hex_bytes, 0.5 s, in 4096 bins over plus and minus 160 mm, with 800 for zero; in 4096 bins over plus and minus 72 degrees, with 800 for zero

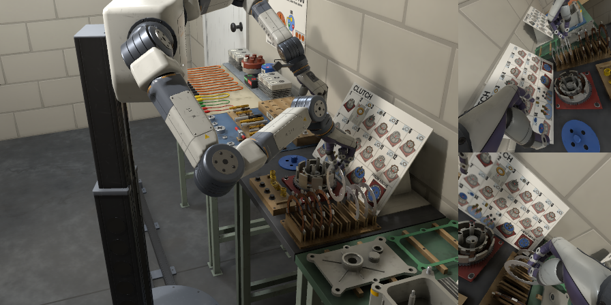R 288 704 1253, 1 100 1, 95 -1 32, 0, tips 15 41 124, 24 54 126, 6 53 126, -10 41 58, -21 40 53. L 263 684 1581, 0 100 0, -76 0 66, 50, tips 15 -2 125, 15 -92 126, 7 -43 74, -10 -41 66, -22 -39 59. Base. Camera 1746, -1 46 89, 100 2 0

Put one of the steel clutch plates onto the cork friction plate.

C0A7D067F5467FA806FFF7F37FD80580080080080080080080280C7F17FA80D7F3800800800800800800792800800800800800800800800800800800800800800800800800800
